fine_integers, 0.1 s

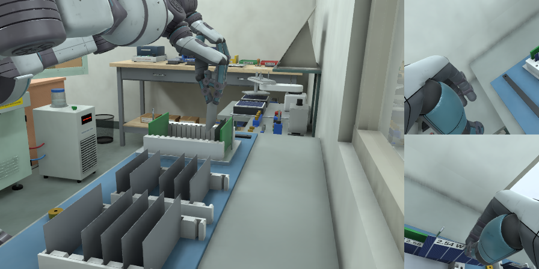R 831 29 178, 8 -7 -99, 92 -38 10, 0, tips 20 51 153, 25 66 155, 9 56 79. L 798 390 225, -1 0 -100, -97 26 1, 41, tips 22 -27 153, 30 -89 155, 6 -88 155. Base. Camera 885 -949 351, -8 96 -27, 100 9 2
83100,2852,17842,25310,16878,475,0,2033,5084,15302,2480,6615,15499,862,5578,7904,79846,39031,22546,19097,-24910,-92,4075,2172,-2740,15319,2982,-8862,15483,581,-8849,15456,0,0,0

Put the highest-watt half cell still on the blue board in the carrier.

83910,6912,16448,25051,16732,172,0,2269,5963,14991,2609,5748,15199,865,5497,7964,79868,39013,22537,19091,-24910,-77,4114,2154,-2673,15320,2984,-8855,15485,584,-8929,15459,-10,1,0
